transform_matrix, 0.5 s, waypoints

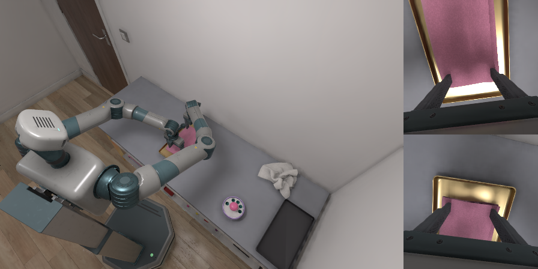R 713 -197 36, 0 0 -100, -21 -98 0, 101. L 523 -159 36, 0 0 -100, -21 -98 0, 101. Base. Camera -54 -627 1283, 51 24 -83, 41 -91 -1
right matrix: 0.978 -0.207 -0.001 0.713 -0.207 -0.978 0.003 -0.197 -0.001 -0.002 -1.000 0.036; gripper: 0.101
left matrix: 0.977 -0.214 -0.001 0.523 -0.214 -0.977 0.002 -0.159 -0.001 -0.002 -1.000 0.036; gripper: 0.101
base: 0.000 0.000 0.000

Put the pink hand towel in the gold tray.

right matrix: 0.978 -0.207 -0.002 0.729 -0.207 -0.978 0.004 -0.224 -0.002 -0.004 -1.000 0.097
left matrix: 0.977 -0.214 -0.001 0.522 -0.214 -0.977 0.004 -0.180 -0.002 -0.003 -1.000 0.102
